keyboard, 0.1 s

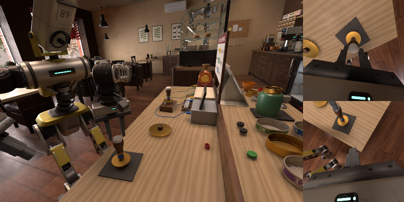R -328 230 276, 54 82 21, 36 0 -93, 0. L -137 269 399, 0 100 0, -90 0 -44, 33. Base. Camera 406, -2 36 93, 100 6 0

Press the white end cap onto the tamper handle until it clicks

L> z8
